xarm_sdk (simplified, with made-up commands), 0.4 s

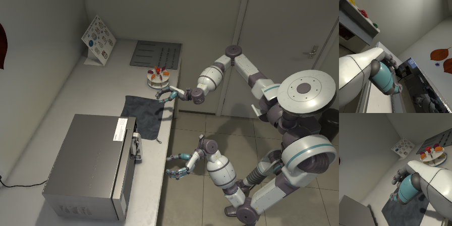R 653 -484 223, 93 16 -34, 18 -98 0, 30, tips 21 33 153, 34 84 155, 9 84 155. L 690 23 216, 97 -18 -14, -18 -98 0, 56, tips 21 -20 153, 34 -96 154, 9 -96 154. Base. Camera 858 754 1439, -15 -66 -73, -98 20 2
right.set_servo_cartesian([652.9, -484.2, 223.3, 179.8, -70.0, 10.3])
right.set_gripper_position(216)
right.move_thumb(21.3, 33.0, 153.3)
right.move_index(34.1, 83.7, 154.9)
right.move_middle(8.8, 83.6, 154.9)
left.set_servo_cartesian([689.7, 23.3, 215.6, 178.6, -82.2, -8.9])
left.set_gripper_position(400)
left.move_thumb(21.4, -19.7, 153.0)
left.move_index(33.7, -96.3, 154.4)
left.move_middle(9.3, -95.9, 154.4)
base.move(0.0, 0.0, 0.0)

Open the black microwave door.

right.set_servo_cartesian([652.7, -483.8, 222.2, 179.8, -69.9, 10.4])
right.set_gripper_position(219)
right.move_thumb(21.4, 33.1, 153.4)
right.move_middle(8.8, 82.9, 155.0)
left.set_servo_cartesian([726.0, -74.9, 219.8, 180.4, -83.9, -13.4])
left.set_gripper_position(401)
left.move_thumb(21.6, -20.3, 153.3)
left.move_index(33.6, -96.6, 154.4)
left.move_middle(9.3, -96.1, 154.5)
base.move(0.0, 0.1, 0.0)
